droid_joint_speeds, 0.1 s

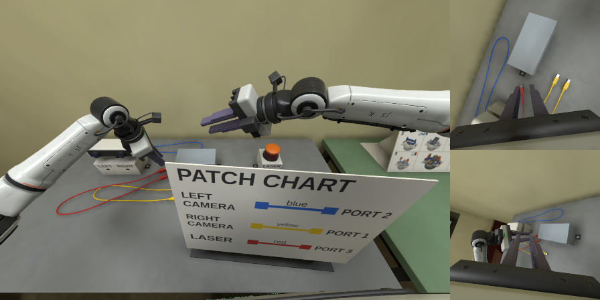R joints 95 46 -95 114 -95 28 81, 514 17 287, 39 77 -50, 6 -56 -82, 26. L joints 54 40 -48 96 -121 93 -21, 549 221 108, 24 -11 -96, -86 -49 -16, 26. Torso joints 385. Base. Head -4 46. Camera 151 -5 555, 70 -5 -72, -7 -100 0

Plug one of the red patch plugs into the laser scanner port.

[-0.08, -0.03, -0.06, -0.01, -0.06, 0.09, 0.00, 0.80, -0.13, -0.07, -0.11, 0.06, -0.14, -0.12, 0.13, 0.80, 0.000, 0.000, 0.000, 0.00, 0.00, 0.00]
